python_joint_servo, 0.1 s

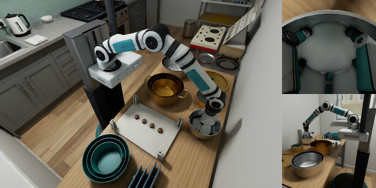R joints -7 59 71 0 50 -74, 713 86 56, -1 0 -100, 16 99 0, 115, tips 0 -65 150, 61 -19 153, 39 53 153, -39 54 152, -62 -20 154. Torso joints 763. Base. Camera 706 -472 835, -43 52 -74, 79 61 -3
arm.servo_j([-0.129, 1.027, 1.242, 0.005, 0.875, -1.284])
arm.gripper.move(0.115)
arm.move_thumb(0.000, -0.065, 0.150)
arm.move_index(0.061, -0.019, 0.153)
arm.move_middle(0.039, 0.053, 0.153)
arm.move_ring(-0.039, 0.054, 0.152)
arm.move_little(-0.062, -0.020, 0.154)
torso.move(0.763)
base.move(0.000, 0.000, 0.000)

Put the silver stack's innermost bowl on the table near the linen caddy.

arm.servo_j([-0.131, 1.060, 1.235, 0.004, 0.844, -1.281])
arm.gripper.move(0.158)
arm.move_thumb(0.000, -0.093, 0.143)
arm.move_index(0.103, -0.035, 0.136)
arm.move_middle(0.064, 0.087, 0.137)
arm.move_ring(-0.065, 0.086, 0.137)
arm.move_little(-0.105, -0.034, 0.136)
